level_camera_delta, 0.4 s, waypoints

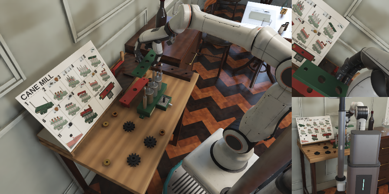R 9 568 781, -9 99 5, -89 -10 45, 46, tips 21 33 176, 34 100 178, 9 100 177, -14 61 79, -31 59 72. Camera 792, 0 73 69, 100 0 0

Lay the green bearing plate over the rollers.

R531485445499499498485t503529492i498484496m499487496r500500500l501499500
